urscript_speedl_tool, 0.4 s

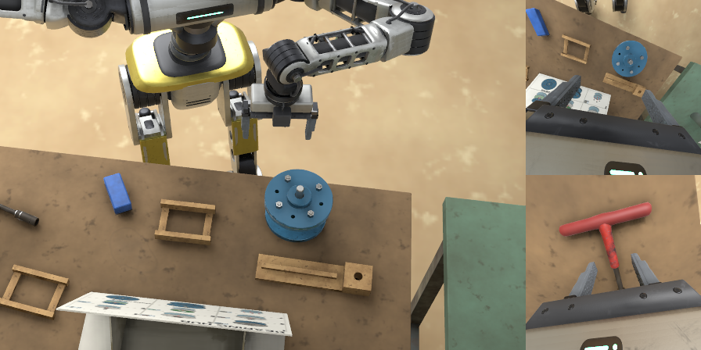R -531 1631 957, 0 100 0, 40 0 92, 62. L 102 1323 935, -1 100 0, 100 1 2, 110. Base. Camera 2466, 5 84 53, 100 -6 0

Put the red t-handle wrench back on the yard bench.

speedl(in_tool([0.002, 0.002, -0.142, 0.00, 0.00, 0.00]), a=5) # right
rq_move(55) # right
speedl(in_tool([0.000, 0.000, 0.000, 0.00, 0.00, 0.00]), a=5) # left
rq_move(0) # left
set_base([0.000, 0.000, 0.000])
